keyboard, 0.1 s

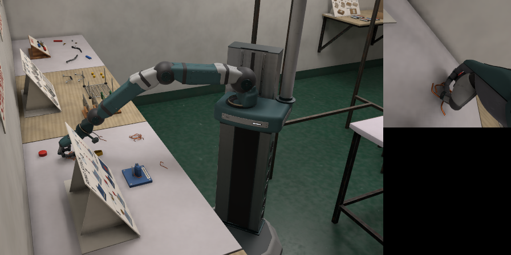R -537 915 1411, -17 98 12, -94 -12 -32, 0, tips 18 39 106, 19 52 108, 7 44 64. Base. Camera 916, 1 47 88, 100 -2 0

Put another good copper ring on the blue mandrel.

> d1 r6 s1 index -1 1 0
